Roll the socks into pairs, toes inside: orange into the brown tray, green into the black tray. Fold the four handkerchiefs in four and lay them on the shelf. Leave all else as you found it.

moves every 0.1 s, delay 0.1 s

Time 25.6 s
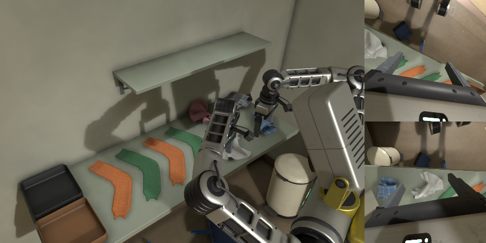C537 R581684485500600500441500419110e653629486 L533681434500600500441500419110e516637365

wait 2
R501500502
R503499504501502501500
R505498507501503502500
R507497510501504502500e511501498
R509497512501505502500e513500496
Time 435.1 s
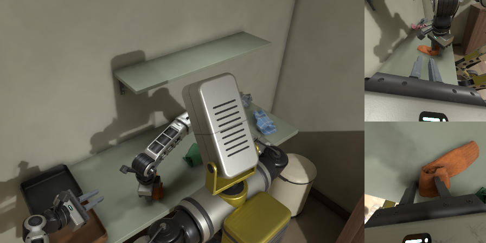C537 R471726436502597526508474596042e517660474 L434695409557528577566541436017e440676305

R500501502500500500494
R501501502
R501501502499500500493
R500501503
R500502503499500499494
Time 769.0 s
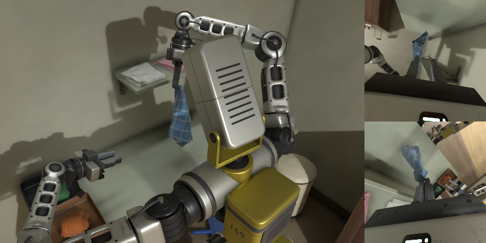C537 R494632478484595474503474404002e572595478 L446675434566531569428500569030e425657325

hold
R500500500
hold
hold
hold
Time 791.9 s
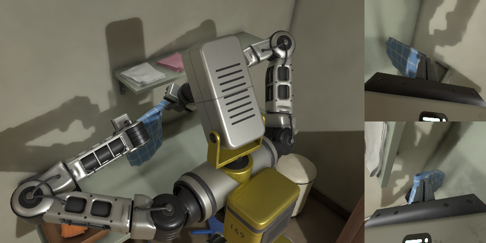C537 R485655477446567551581558509002e575597480 L447658446454553571461416537002e419636359

R497505500504500504500 L495496499499497507500
R499502500
hold
hold
hold
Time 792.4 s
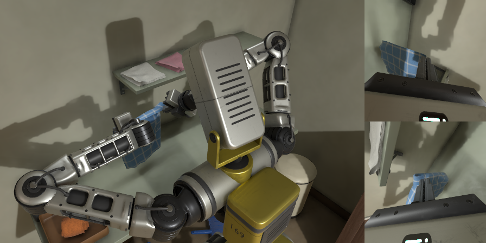C537 R484657477443562554578562511002e574597480 L445657446447550569466413537002e419635361

hold
hold
hold
hold
hold
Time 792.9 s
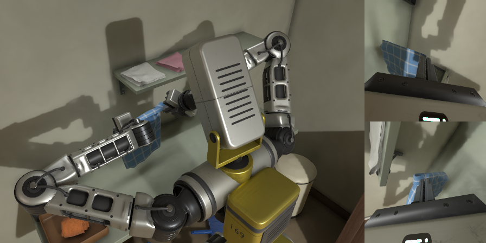C537 R484657477443562554578562511002e574597480 L445657446447550569466413537002e419635361

hold
hold
hold
hold
hold
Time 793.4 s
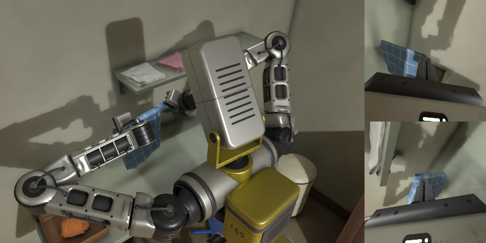C537 R484657477443562554578562511002e574597480 L445657446447550569466413537002e419635361

hold
hold
R500500501498501501500 L499500499
R501500501495501502500
R502500501492502502500 L498500498499500500500
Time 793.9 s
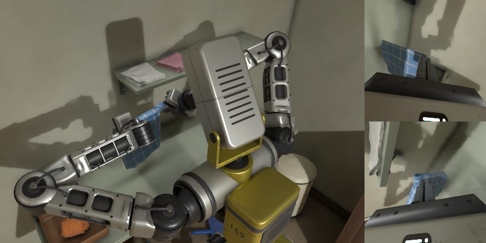C537 R484657477442563551577564508002e575598481 L445657446448550569466414537002e419635361

R503500502490502502500 L498500498
R503500503490502502500 L497500498499500500500
R503500503489503502500 L497500498
R503500503489503502500 L496500497499500499500
R503500504490503502500 L495501497
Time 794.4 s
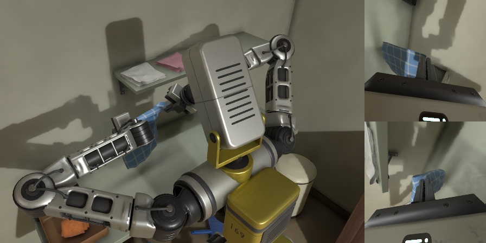C537 R485657478441570541575566494003e581602486 L444657445449552569466414539002e419636359

R504500504489503502500 L495501497
R504500504489503502500 L495500496499499500500
R504500505492503501500
R504500504495503500490 L495500496
R504500504497503500500
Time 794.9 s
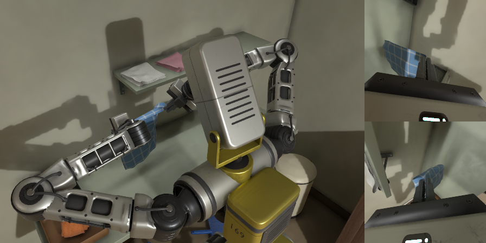C537 R486657478439574529572567481004e585607489 L444657445450552569466415540002e419636357

hold
hold
hold
hold
hold
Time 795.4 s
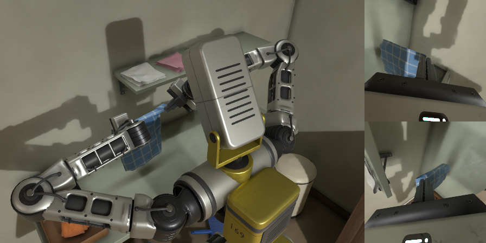C537 R486656478439574528571567480002e586607489 L444657445451552569466415540002e419636357

hold
hold
hold
hold
hold
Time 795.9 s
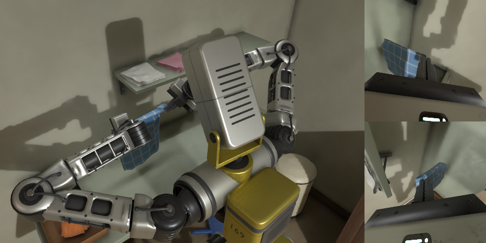C537 R486657478439574528571567480002e586607489 L444657445451552569466415540002e419636357

hold
hold
hold
hold
hold
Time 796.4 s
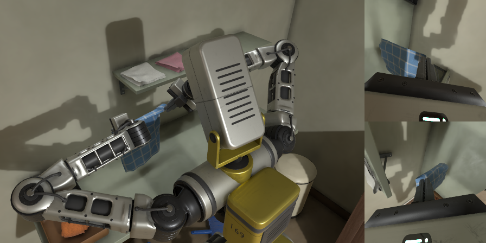C537 R486657478439574528571567480002e586607489 L444657445451552569466415540002e419636357

hold
hold
hold
hold
hold
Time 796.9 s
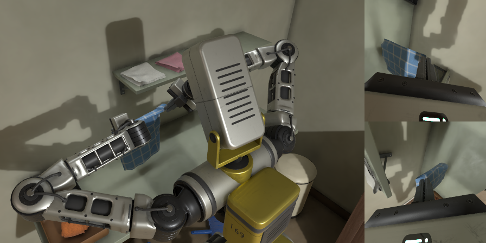C537 R486657478439574528571567480002e586607489 L444657445451552569466415540002e419636357

hold
hold
hold
hold
hold
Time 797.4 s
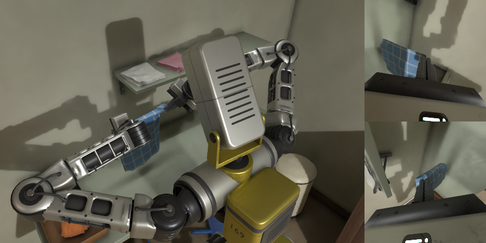C537 R486657478439574528571567480002e586607489 L444657445451552569466415540002e419636357

hold
hold
hold
R503501505501502499500
R501502504500500500500 L494499497499497500500
R500502503499499502500 L495499498498497500500
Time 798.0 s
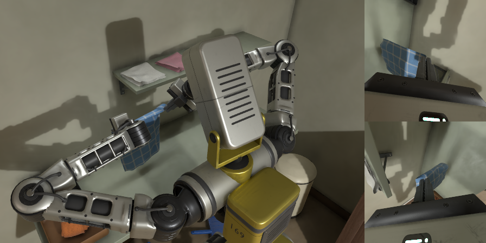C537 R485657478438574527571567481002e586608490 L444657445450553569465415540002e419636357

R499502503499498503500 L496498499498497501500
R499501502499498502500e505503501 L496498498499497501500
R500501501499499501500 L497499498
R501501501500500501500
L498499499
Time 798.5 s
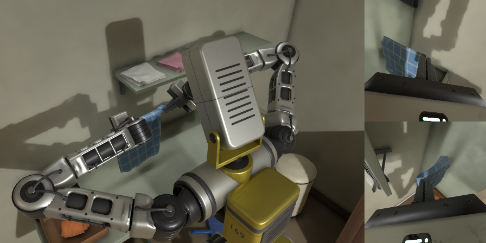C537 R484657477433571522569570482002e588610491 L443656445449554567464416540002e419635359

hold
R501500502
hold
hold
hold
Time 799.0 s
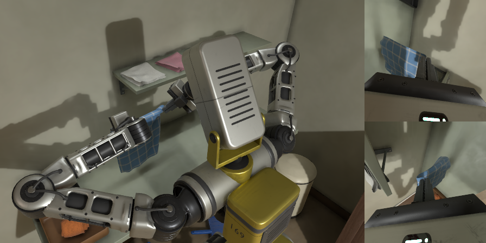C537 R484657477433571522569570482002e588610491 L443656445449554567464416540002e419635359

hold
hold
hold
hold
hold
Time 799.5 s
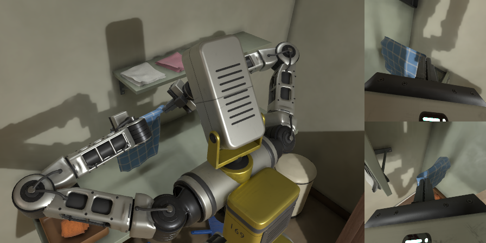C537 R484657477433571522569570482002e588610491 L443656445449554567464416540002e419635359

hold
hold
hold
hold
hold
hold
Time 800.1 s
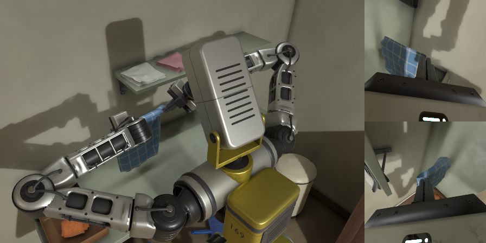C537 R484657477433571522569570482002e588610491 L443656445449554567464416540002e419635359

hold
R502501500498498501500 L499499498499499500500
R503503498496496503500 L500499497498499499500
R503504496492493506500 L501499497497499499500
R503504494489491508500 L501500496496499498500
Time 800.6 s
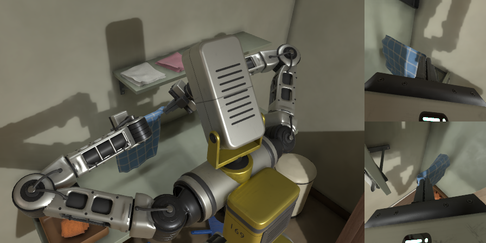C537 R485659476427568509566573481002e592615493 L444656444449557565463418543002e420635359

R503505494488491508500 L502499496496500497500
R503505493487492508500 L503499497497500497500
R503504493485494507500 L502499497497500498500
R502504494483497505500 L503499497497500498500
R501504495482499503500 L503499498497500498500
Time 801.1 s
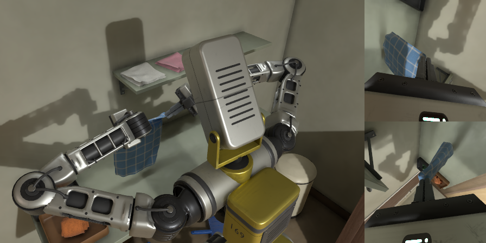C537 R486661472420559486560574469002e600629497 L445656442452562562459422547002e420633359

R502504496482499502500 L502500498497500498500
R502504497483499500500 L502500498498500498500
R501503497483500499500 L502499499498500499500
R501503497482500498500 L501499499498500499500
R501503498482500497500 L502499499499500499500
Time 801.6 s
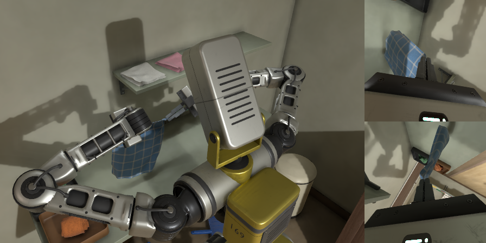C537 R487663470421551466561559447002e602637499 L446656442454566559457425550002e420632360

R501503498483499497500 L501500499499500499500
R501502499483500496500
R501502500483501495500 L500500500
R500502500483502495500
R500502500484503495500
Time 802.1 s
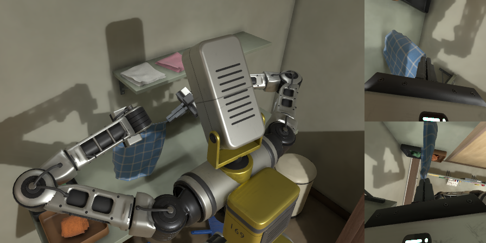C537 R487665470425543450564530429002e601642500 L447656441454567558456426551002e420632360

R500501500484504494500e500499500
R500501500484506493500
R500501499485506492500
R500501500486506492500
R500501500486506491500
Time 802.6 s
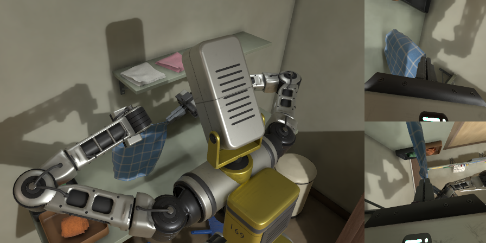C537 R487665470425539447558502419002e600642500 L447655441454567558456426551002e420632360

R500500500487507491500
R500500500488507491500
R501500500490505492500
R500501500492504494500
hold
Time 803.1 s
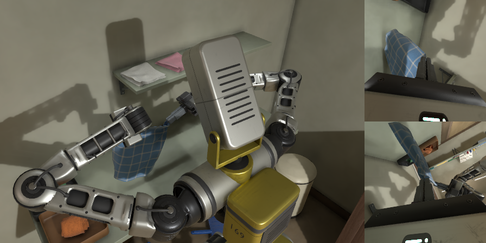C537 R487665470425540447547475415002e600640500 L447655441454567558456426551002e420632360

hold
hold
hold
hold
hold
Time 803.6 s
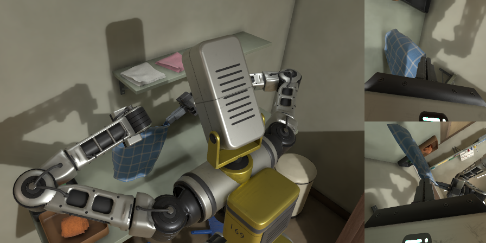C537 R487665470425540447547475415002e600640500 L447656441454567558456426551002e420632360

hold
hold
hold
hold
hold
R500499498498502500500
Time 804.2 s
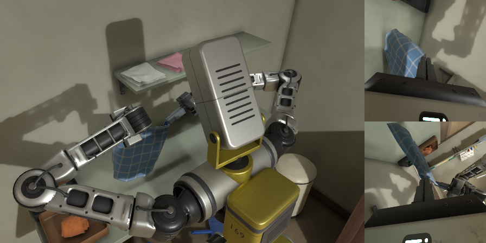C537 R487665470425539447547475415002e600640500 L446656441454567558456426551002e420632360

R499499497495505500500
R498500496493508501500
R498500495491509502500
R498500494490510502500
R497500493491511502500
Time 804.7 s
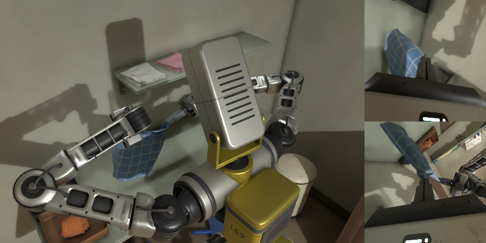C537 R486665467416530455533462413002e603641499 L447655441454567558456426551002e420632360

R497500493491510502500
R498500494491510502500
R498501496492508501500
R498500497495506501500
R499500498497503500500
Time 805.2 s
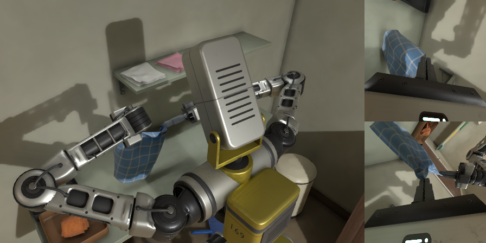C537 R485665464409522465521452415002e604641499 L446656441454567558456426551002e420632360

hold
hold
hold
hold
hold
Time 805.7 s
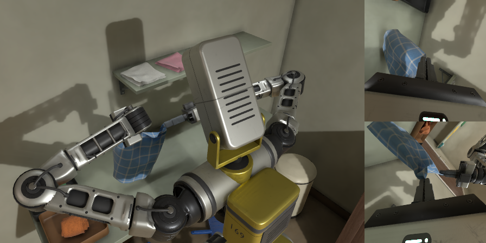C537 R485665464409522464521451415002e604640499 L447655441454567558456426551002e420632360

hold
hold
hold
hold
hold
hold
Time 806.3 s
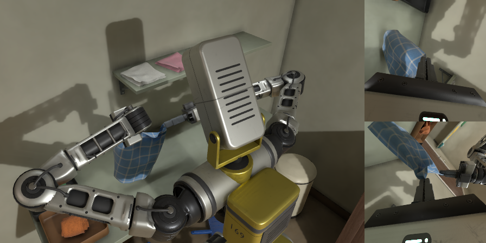C537 R485665464409522464521451415002e604640499 L447655441454567558456426551002e420632360

hold
hold
hold
R499498500493502498500
R499497501486504497500
R499497501483505496500
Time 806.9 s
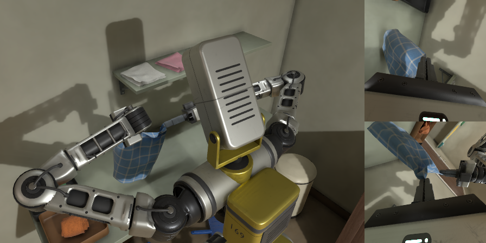C537 R484664464409521465517442420002e604641499 L446655441454567558456426551002e420632360

R499497501483505496500
R499496502484504496500
R499497502483504496500
R499498503483505496500
R498498502484505495500
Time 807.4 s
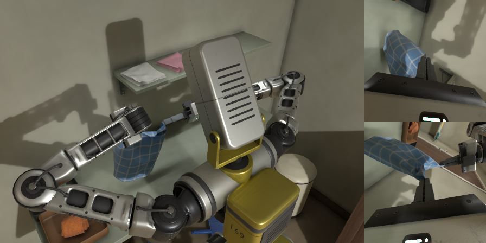C537 R484663465407518467505419442002e604642499 L447655441454567558456426551002e420632360

R499498502484504495500
R499499503483504496500
R499499503483505496500
R499499503484505495500
R499500502484504495500
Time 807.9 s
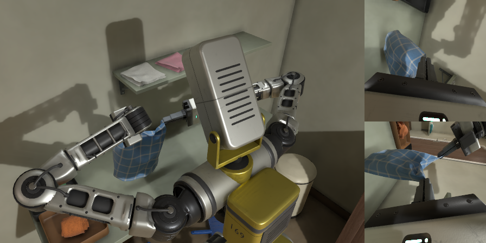C537 R483662466406517469494406468002e604641499 L447655441454567558456426551002e420632360

R499501503484504495500
R499501503484504495500
R500501502484504495500
R500501502484505494500
R500501502484505494500
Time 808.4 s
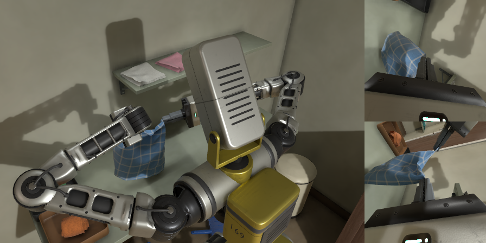C537 R483663468406518472481402503002e604640499 L447655441454567558456426551002e420632360

R500502502484504495500
R500502502483504495500
R500502502483504494500
R500503501484504494500
R500503500484504494500
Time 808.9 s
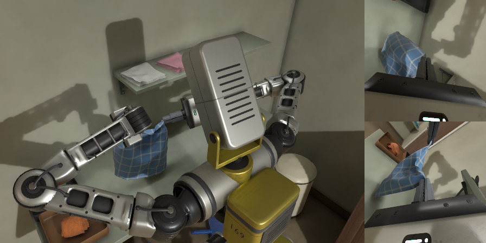C537 R483664469406520473472409532002e604639499 L446655441454567558456426551002e420632360

R501503500484504494500e500501500
R501503500484503494500
R501503500484503494500
R500503499484504494500
R501503498483504494500
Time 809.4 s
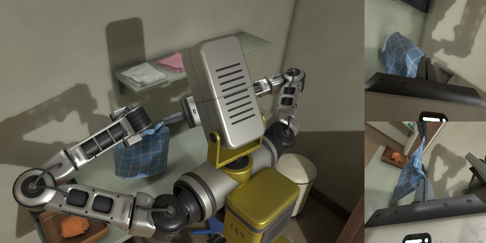C537 R483665469406523473465430562002e603638499 L446656441454567558456426551002e420632360

R501503499483504494500
R501503498484503494500e501507501
R501503498484503494500
R502503497482502494500
R502502496482502494500
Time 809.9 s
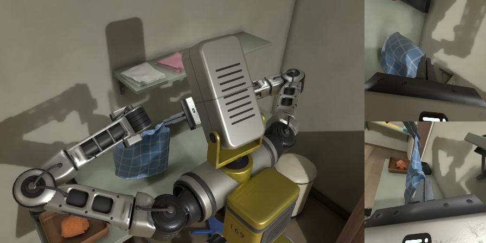C537 R484667468407526472463454580002e604641499 L447655441454567558456426551002e420632360

R502502497483503494500
R502501496483503494500
R501501496485502494500
R501501498491501496500
hold
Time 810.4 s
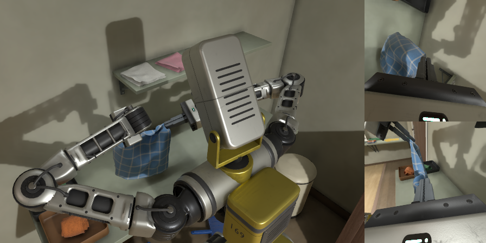C537 R485668466409527468463484592002e604644499 L447655441454567558456426551002e420632360

R500499499499500500500
hold
R500500500
hold
hold
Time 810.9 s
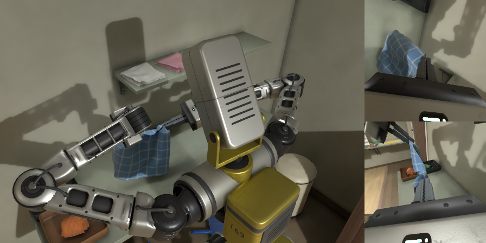C537 R485668466409527468463485592002e604644499 L447655441454567558456426551002e420632360

hold
hold
hold
hold
hold
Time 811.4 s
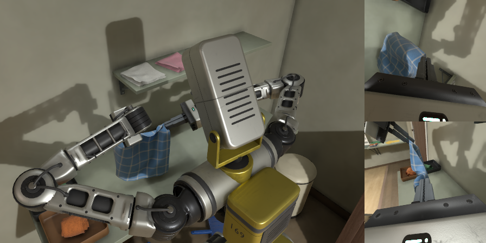C537 R485668466409527468463485592002e604644499 L447655441454567558456426551002e420632360

hold
hold
hold
hold
hold
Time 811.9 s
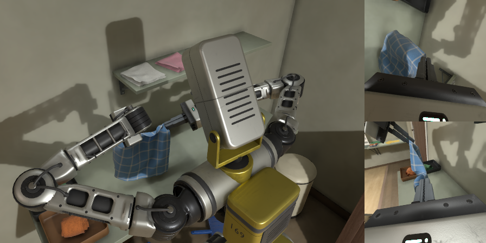C537 R485668466409527468463485592002e604644499 L447655441454567558456426551002e420632360

hold
hold
hold
hold
R500499501503500500500e500490499 L500501500
R500498503506501499500e499483498 L500503501501500500500
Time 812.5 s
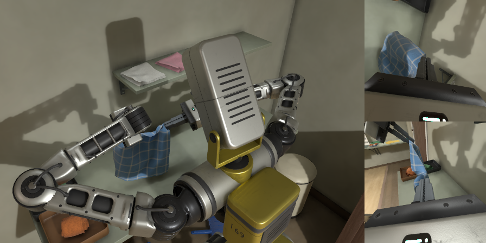C537 R485667466409527468463484591002e604642499 L447656441454567558456426551002e420632360

R500497505509501498500 L500505501502501501500
R501496507512500497500e500481496 L499506501502501501500
R501496508513500497500 L499506501502500501500
R501495507513501497500 L499506501502500501500
R501496507513501497500e499489497 L499506501
